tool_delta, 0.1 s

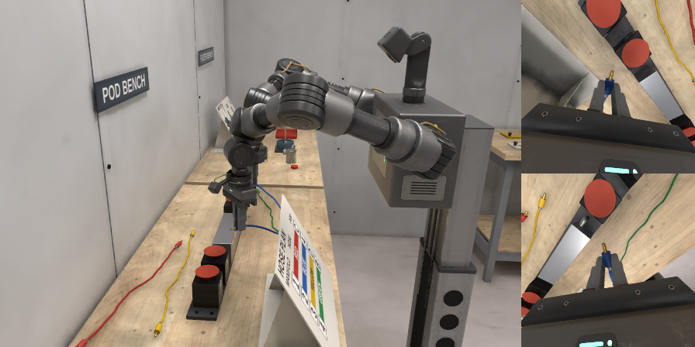R -28 537 1464, 1 100 1, 64 -1 77, 13. L -56 536 1113, 0 100 1, -52 0 86, 13. Base. Camera 733, 0 33 94, 100 0 0

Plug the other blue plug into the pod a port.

R482475500501500489487 L510486499501500511487 B500500500
